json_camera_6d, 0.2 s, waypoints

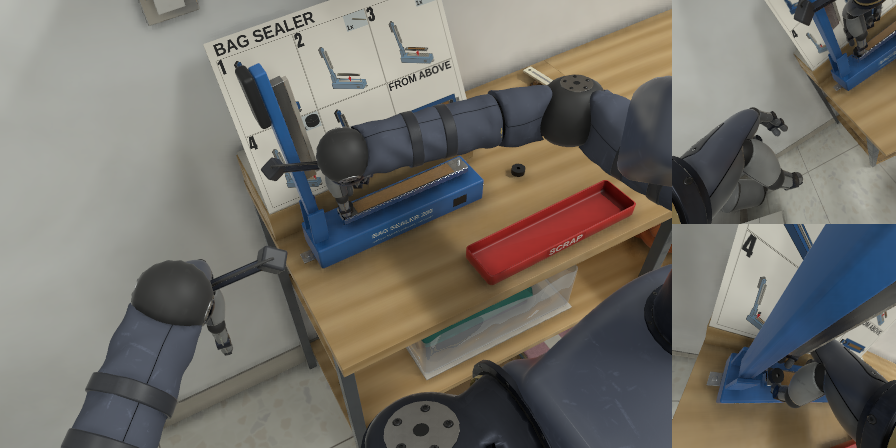R 15 -40 988, 13 66 74, -5 -75 67, 32, tips 15 24 124, 24 71 125, 6 71 125, -10 40 66, -21 39 60. L -156 125 758, 12 66 74, 41 65 -64, 70, tips 15 -4 125, 24 -89 126, 6 -89 125, -10 -40 66, -22 -39 60. Base. Camera 810, -12 -66 -74
{"right": {"position": [0.015, -0.040, 0.988], "rotation": [-0.990, 0.122, 0.064, -0.049, -0.745, 0.665], "gripper": 0.032, "thumb": [0.015, 0.024, 0.124], "index": [0.024, 0.071, 0.125], "middle": [0.006, 0.071, 0.125], "ring": [-0.010, 0.040, 0.066], "little": [-0.021, 0.039, 0.060]}, "left": {"position": [-0.156, 0.125, 0.758], "rotation": [0.904, -0.384, 0.188, 0.408, 0.648, -0.643], "gripper": 0.070, "thumb": [0.015, -0.004, 0.125], "index": [0.024, -0.089, 0.126], "middle": [0.006, -0.089, 0.125], "ring": [-0.010, -0.040, 0.066], "little": [-0.022, -0.039, 0.060]}, "base": [0.000, 0.000, 0.000]}

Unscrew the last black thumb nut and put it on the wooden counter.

{"right": {"position": [0.017, -0.033, 0.995], "rotation": [-0.990, 0.123, 0.064, -0.049, -0.745, 0.665], "gripper": 0.027, "thumb": [0.015, 0.030, 0.123], "index": [0.023, 0.067, 0.125], "middle": [0.006, 0.068, 0.125], "ring": [-0.010, 0.040, 0.065], "little": [-0.021, 0.040, 0.059]}, "left": {"position": [-0.156, 0.125, 0.758], "rotation": [0.904, -0.383, 0.188, 0.408, 0.648, -0.643], "gripper": 0.070, "thumb": [0.015, -0.004, 0.125], "index": [0.024, -0.089, 0.126], "middle": [0.006, -0.090, 0.125], "ring": [-0.010, -0.040, 0.066], "little": [-0.021, -0.039, 0.060]}, "base": [0.000, 0.000, 0.000]}
